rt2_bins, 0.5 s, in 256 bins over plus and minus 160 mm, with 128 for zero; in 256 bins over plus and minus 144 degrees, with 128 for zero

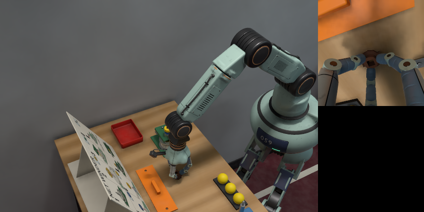R 485 -183 20, -1 1 -100, -96 -29 0, 22, tips 0 -20 147, 17 10 146, -15 9 146. Base. Camera 1207 342 1118, -58 -49 -65, -65 76 0

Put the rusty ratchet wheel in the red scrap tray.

0 128 128 140 128 128 128 245 128 132 126 123 126 126 132 126 125 128 128 128
